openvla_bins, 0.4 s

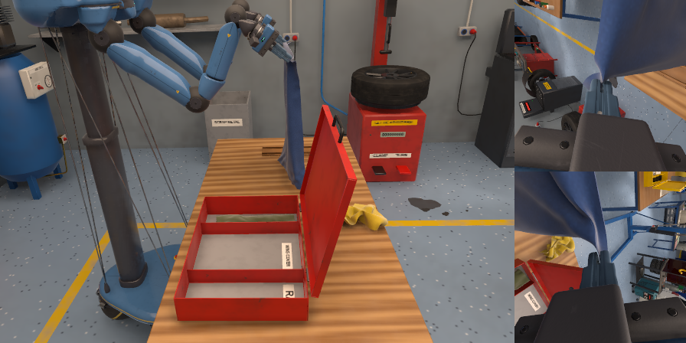R 106 -399 1380, 80 54 25, 60 -71 -38, 2. L 109 -551 1680, 80 54 25, -60 70 38, 2. Base. Camera 834, -4 -89 -45

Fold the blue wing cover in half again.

130 108 118 128 132 119 8 132 110 117 128 132 119 12 128 128 128
